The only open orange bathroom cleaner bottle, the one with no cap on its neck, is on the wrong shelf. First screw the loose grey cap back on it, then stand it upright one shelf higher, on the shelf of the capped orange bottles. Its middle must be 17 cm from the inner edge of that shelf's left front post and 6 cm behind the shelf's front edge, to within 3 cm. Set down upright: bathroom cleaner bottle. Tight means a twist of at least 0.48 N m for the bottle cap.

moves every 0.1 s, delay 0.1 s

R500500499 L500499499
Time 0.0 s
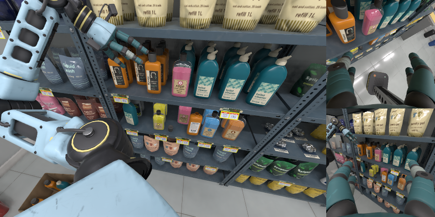C542 R583537250466507594594496535112t519434631i519566631m481566631r481434631e583602174 L471539355566573518562461432112t519566631i519434631m481434631r481566631e403554303

Le498495494
Le496486486
L499500498e494477475
Rt500501500i500499500m500499500r500501500 Lt500499500i500501500m500501500r500499500e495471471
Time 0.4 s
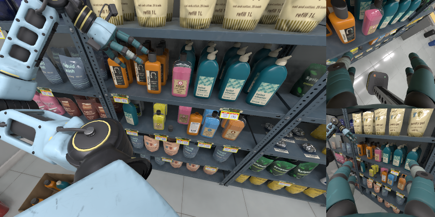C542 R583537250466507594594496535112t519434631i519566631m481566631r481434631e583602173 L471539355566573518562461432112t519566631i519434631m481434631r481566631e402551300

R498502500499499499500t500512500i500488500m500488500r500512500 L507504499500502500500t500488500i500512500m500512500r500488500
R498506505497498497500 L521511501499504500500e502492504
R497511510494497495500t500511500i500489500m500489500r500511500 L536520503497507501500t500489500i500511500m500511500r500489500e506500522
R497515515492497493500t500511499i500490499m500490499r500510499 L547529504496510501500t500489500i500511500m500511500r500489500
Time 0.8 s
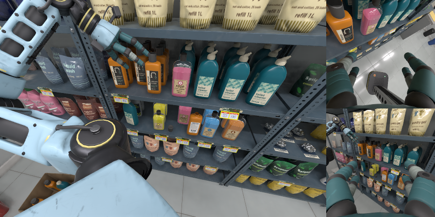C542 R582538252464510593593495536092t519446631i519555632m481555632r481445632e584602174 L476542356566574515560461431093t519554631i519445631m481445631r481555631e403546299

R496518517491496492500t500511500i500490500m500490500r500510500 L555536501495512500500t500489500i500511500m500511500r500489500
R495520517490496491500t500510500i500489500m500489500r500511500 L560543497495513500500t500489500i500511500m500511500r500489500
R495522516490495490500t500505500 L562548491494513498500t500489500i500511500m500511500r500489500e513496529
R495524516489495490500t500516499i500475498m500475498r500525498 L563552487494513497500t500496500i500511500m500511500r500489500
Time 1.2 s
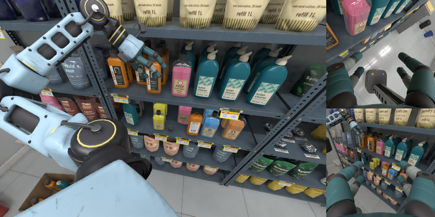C542 R581544257462523589591491541070t519458631i519543631m481543631r481457631e586599175 L494554356567575502551457426068t519541631i519457631m481457631r481543631e406546308

R495527516487494489500t500505500i500493500m500493500r500507500 L561556484493511496500t500496500i500504500m500504500r500496500
R495529516486494488500t500516498i500476496m500476496r500524496 L558559483493510495500t500496500i500504500m500504500r500496500
R495531516486493487500t500493500i500510500m500510500r500490500 L554562482493508493500t500495499i500506499m500506499r500494499
R495532515486493487500i500511500m500511500r500489500 L551565481493505492500t500484497i500524495m500524495r500476495
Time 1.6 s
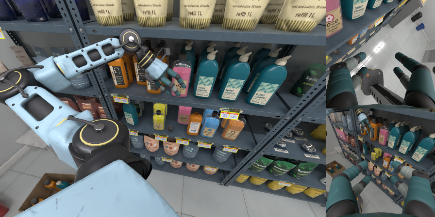C542 R580553262460538583587487548041t519470630i519527630m481527630r481473630e589596176 L510570352569572489541450424058t519536631i519463631m481463631r481537631e409546315

R496533513485493486500 L548568482493502491500t500493499i500510499m500510499r500490499
R497534511485493486500 L544571484493499491500t500503500i500496500m500496500r500504500
R498534509485493486500 L540574486494495491500i500488502m500488502r500512502
R500534508485493487500 L536576489496492492500
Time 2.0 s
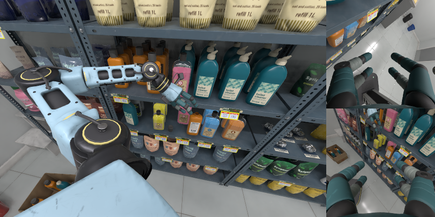C542 R578564267461556573580483557065t519459631i519540631m481540631r481460631e591592178 L526591347574564482534440427043t519531630i519472630m481472630r481528630e415547324

R500534506485493487500 L531579493498488492500
R501534505485493487500 L526580495499485493500t500501501
R501529503487494488500 L519570497501485495500
R501521501491496491500 L511551499502488497500
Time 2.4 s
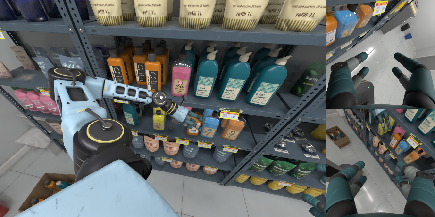C542 R579575269464572559573482566066t519459631i519541631m481541631r481459631e593589181 L537615345581557488536434434054t519535631i519465631m481465631r481535631e423551333

R500513499494497494500 L505533500502491499500
R500508498 L502522500502494499500
R499506498497498497500e499501505 L501517499502495499500e511502507
R500506499e499501505 L501515500502495499500e512500508
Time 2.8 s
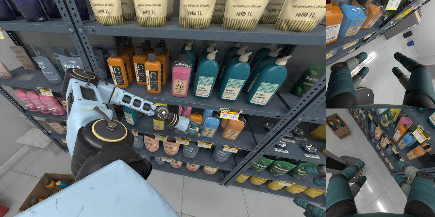C542 R579580269467578553569482570066t519459631i519541631m481541631r481459631e594587183 L539627345583556497541435437054t519535631i519465631m481465631r481535631e429555337

R500507500497499497500e500499504 L501516500501495500500e512501508
R500507500497499497500e502497501 L502517500501495500500e511506506
R500506499497498497500e502497501 L501517500501495500500
R500506498497498498500e503495500 L501517500501495500500
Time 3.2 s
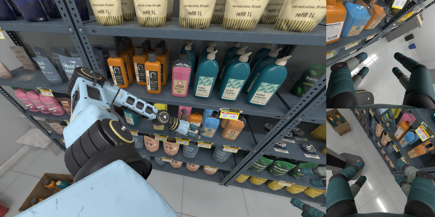C542 R579582269469581550568482571066t519459631i519541631m481541631r481459631e594587184 L540632346584555502544435438054t519535631i519465631m481465631r481535631e432555339

R500510498496497496500e504492499 L501526501503492500500
R500518499492495493500e505490501 L501546503506486501500
R501525499489493490500e505489506 L499565505509479503500
R501530499487492489500e507486506 L496578507513473505500e520571491
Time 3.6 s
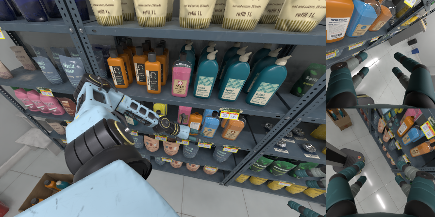C542 R579586269471585544564483575066t519459631i519541631m481541631r481459631e595585184 L541641347583554512550437440054t519535631i519465631m481465631r481535631e435561341

R502531498486492488500e507484506 L490581509516469507500
R502530496486492488500e508481504 L484578510520466510500
R504529495487492488500e507482505 L477570511522465512500
R504527494488492489500e506484506 L473559513524465514500
